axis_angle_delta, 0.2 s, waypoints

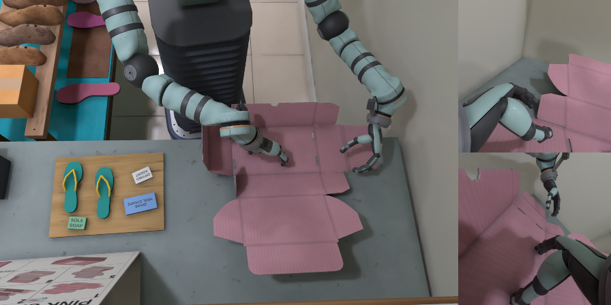R 552 108 13, 5 1 -100, 44 90 3, 81, tips 13 -9 103, 18 89 104, 3 90 106. L 613 328 52, 22 -80 -55, -93 -35 13, 49, tips 13 -9 105, 18 -70 105, 3 -70 105. Base. Camera 857 -96 981, -33 10 -94, 18 98 4

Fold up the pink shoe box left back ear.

right position: 0.1 -0.1 -1.1; rotation: -0.86 0.52 -0.01 1.6; thumb: 0.0 0.2 0.0; index: 0.0 0.0 0.0; middle: 0.0 -0.1 0.1
left position: 2.9 -0.3 -1.5; rotation: -0.74 -0.12 0.66 8.8; gripper: 4.9; thumb: 0.0 0.0 0.0; index: 0.0 0.0 0.0; middle: 0.0 0.0 0.0
